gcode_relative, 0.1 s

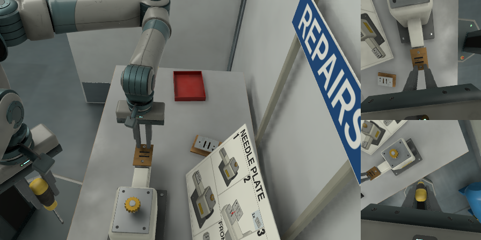R 397 -139 292, 0 0 -100, -42 -91 0, 29. L 498 160 134, 0 0 -100, -97 -24 0, 20. Base. Camera 724 -343 870, -15 64 -75, 96 27 4

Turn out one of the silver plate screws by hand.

T1 G91 G1 X0.0 Y0.0 Z0.0 A0.0 B0.0 C0.0 S0.0
T2 G91 G1 X-0.1 Y0.1 Z-2.0
